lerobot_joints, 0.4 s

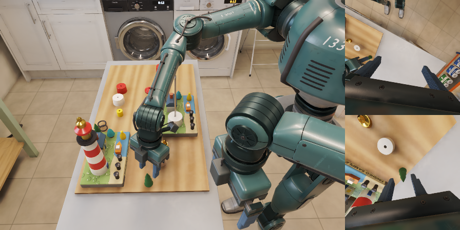R joints 85 3 -108 60 92 -64 21, 552 19 944, 11 8 -99, -60 80 0, 44. L joints 124 53 -117 111 -71 84 -128, 420 241 1148, 0 0 -100, 0 100 0, 110. Torso joints 503. Base. Camera 582 422 1595, -18 -67 -72, -96 27 -1
{"right_j1.pos": 85.0, "right_j2.pos": 3.0, "right_j3.pos": -108.4, "right_j4.pos": 60.2, "right_j5.pos": 91.9, "right_j6.pos": -64.3, "right_j7.pos": 21.4, "right_grip.pos": 40, "left_j1.pos": 123.9, "left_j2.pos": 52.8, "left_j3.pos": -117.3, "left_j4.pos": 111.0, "left_j5.pos": -71.3, "left_j6.pos": 83.8, "left_j7.pos": -127.5, "left_grip.pos": 100, "t1.pos": 503.0, "forward.pos": 0.0, "left.pos": 0.0, "turn_left.pos": 0.0}

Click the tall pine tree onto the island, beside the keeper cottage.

{"right_j1.pos": 82.9, "right_j2.pos": 1.5, "right_j3.pos": -108.7, "right_j4.pos": 57.1, "right_j5.pos": 91.3, "right_j6.pos": -63.0, "right_j7.pos": 19.8, "right_grip.pos": 40, "left_j1.pos": 123.7, "left_j2.pos": 52.8, "left_j3.pos": -117.4, "left_j4.pos": 111.1, "left_j5.pos": -71.5, "left_j6.pos": 83.5, "left_j7.pos": -127.5, "left_grip.pos": 100, "t1.pos": 505.3, "forward.pos": -0.1, "left.pos": -0.1, "turn_left.pos": 0.0}
